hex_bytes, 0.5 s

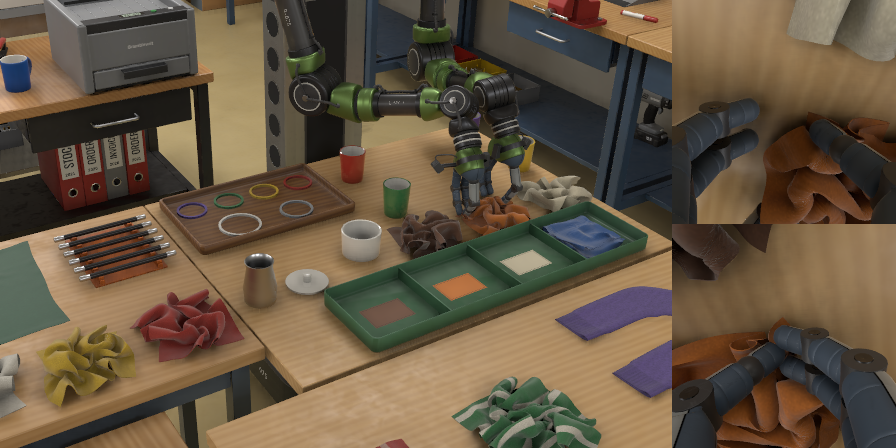R 304 986 1766, 1 100 0, -30 1 95, 0, tips 0 -8 145, 12 2 146, -12 4 147. L 383 984 1834, -12 99 -1, 62 7 -78, 34, tips 0 26 146, 12 -25 147, -12 -25 146. Base. Camera 1003, 1 50 86, 100 -1 0

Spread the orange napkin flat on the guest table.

86A8C97C37E880E799FFF80080080080080080080080080087C73C80281780A81DB408007F4804800800800800800800800800800
